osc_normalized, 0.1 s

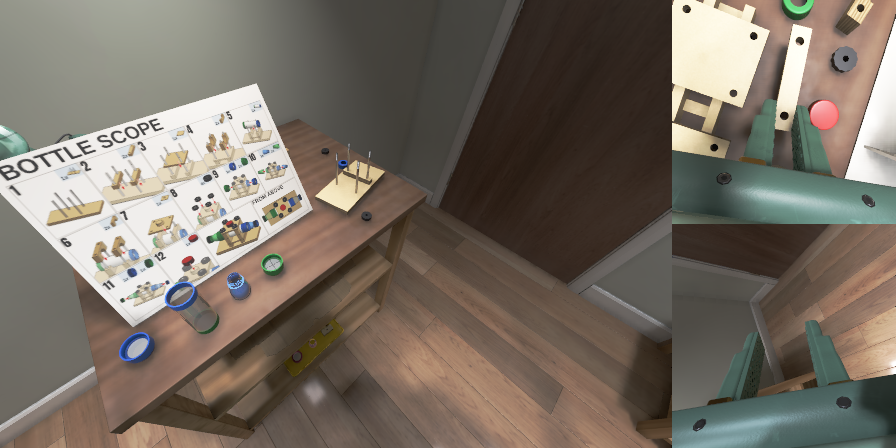R 417 -562 944, 74 -21 -64, -66 -41 -63, 38. L 620 518 806, 35 -26 -90, -60 -80 0, 15. Base. Head 3 48. Camera 215 4 1219, 67 3 -74, 5 -100 0

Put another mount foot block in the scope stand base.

[0.000, 0.000, 0.000, 0.000, 0.000, 0.000, 0.30, 0.001, 0.001, 0.026, 0.000, 0.000, 0.000, 1.00, 0.000, 0.000, 0.000, 0.000, 0.000]
